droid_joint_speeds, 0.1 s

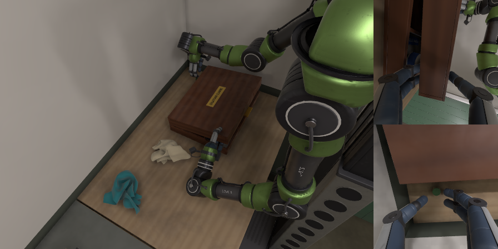R joints 6 30 55 -40 -84 -95, 620 -348 57, -8 0 -100, -3 100 0, 30, tips 0 -24 146, 12 23 147, -12 23 147. L joints 3 -14 74 -63 99 -112, 329 2 102, 7 -98 -20, 14 -19 97, 44, tips 0 31 145, 12 -31 146, -12 -29 147. Torso joints 736. Base. Camera 114 593 983, 33 -52 -79, -87 -49 -3

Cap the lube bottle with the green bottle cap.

[0.00, 0.02, -0.11, -0.01, 0.07, 0.06, 0.76, 0.000, 0.000, 0.000, 0.000, 0.000, 0.000, 0.000, 0.000, 0.000, 0.00, 0.00, 0.00, 0.00, 0.00, 0.00, 0.77, 0.000, 0.000, 0.000, 0.000, 0.000, 0.000, 0.000, 0.000, 0.000, 0.000, 0.000, 0.000, 0.00]
